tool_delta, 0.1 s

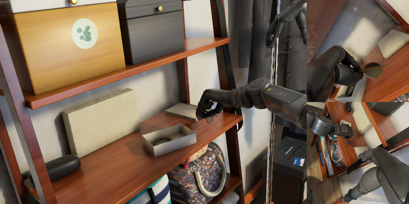R 437 192 966, 0 100 0, -100 0 0, 96, tips 15 -12 123, 21 106 124, 4 106 125, -13 107 122, -28 104 102. L 131 394 901, -54 80 25, 55 56 -62, 0, tips 15 -39 123, 17 -48 124, 6 -45 63, -10 -42 56, -22 -41 52. Camera 466, -4 34 94, 99 11 0

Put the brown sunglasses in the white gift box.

R500500500 L453486514491506507500t501494499i501505498m500501501r500500500l500500500
